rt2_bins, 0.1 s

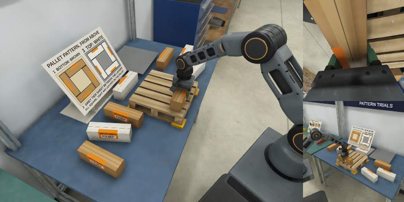R 581 -6 122, -1 0 -100, 91 41 -1, 57. Base. Camera 126 603 791, 53 -47 -70, -66 -75 0

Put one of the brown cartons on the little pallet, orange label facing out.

0 128 128 128 128 128 128 49 128 128 128
